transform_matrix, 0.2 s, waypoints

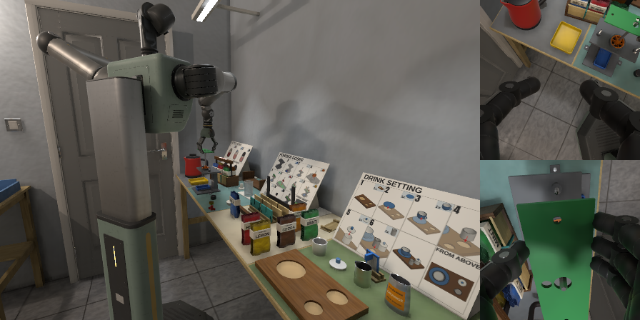R 553 110 1080, -2 4 -100, -82 57 4, 55, tips 0 -37 145, 23 36 146, 0 36 146, -23 36 147. L 415 423 1321, 62 -17 -77, -25 -97 1, 36, tips 0 28 145, 23 -102 129, 0 -26 147, -23 -100 132. Base. Camera -624 -772 1296, 86 47 -19, 48 -88 -1
right matrix: -0.574 -0.819 -0.017 0.553 -0.818 0.573 0.041 0.110 -0.024 0.037 -0.999 1.080; gripper: 0.055; thumb: 0.000 -0.037 0.145; index: 0.023 0.036 0.146; middle: 0.000 0.036 0.146; ring: -0.023 0.036 0.147
left matrix: 0.744 -0.255 0.618 0.415 -0.192 -0.967 -0.167 0.423 0.640 0.006 -0.768 1.321; gripper: 0.036; thumb: 0.000 0.028 0.145; index: 0.023 -0.102 0.129; middle: 0.000 -0.026 0.147; ring: -0.023 -0.100 0.132
base: 0.000 0.000 0.000

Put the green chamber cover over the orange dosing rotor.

right matrix: -0.574 -0.819 -0.016 0.553 -0.818 0.573 0.041 0.110 -0.025 0.036 -0.999 1.059; gripper: 0.040; thumb: 0.000 -0.024 0.143; index: 0.023 0.029 0.145; middle: 0.000 0.028 0.146; ring: -0.023 0.029 0.146
left matrix: 0.744 -0.255 0.617 0.415 -0.192 -0.967 -0.167 0.423 0.639 0.006 -0.769 1.321; index: 0.023 -0.103 0.129; ring: -0.023 -0.103 0.129
